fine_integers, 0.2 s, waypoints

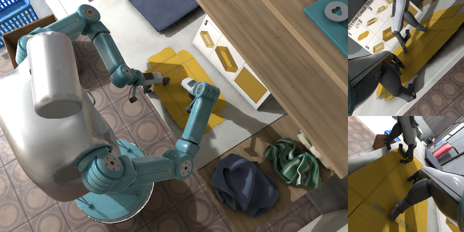R 506 -41 811, 2 0 -100, 2 100 0, 73, tips 15 -13 121, 16 105 124, 6 44 74. L 410 65 805, 9 -1 -100, -98 16 -9, 35, tips 15 -13 111, 15 -81 112, 6 -44 74. Base. Camera 173 -546 2155, 16 32 -93, 83 -55 -5
50554,-4065,81091,376,31253,-62,7266,1526,-1315,12140,1553,10535,12371,598,4368,7416,41035,6490,80477,-19932,23497,-1006,3477,1460,-1270,11111,1489,-8115,11233,589,-4380,7431,0,0,0

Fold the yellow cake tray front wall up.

49970,-4473,79835,16,31409,-577,7208,1347,-1623,11968,2253,10334,12471,613,4322,7467,41167,6470,80517,-19951,23524,-995,3536,1463,-1307,11132,1569,-8087,11232,587,-4381,7441,-6,-11,3
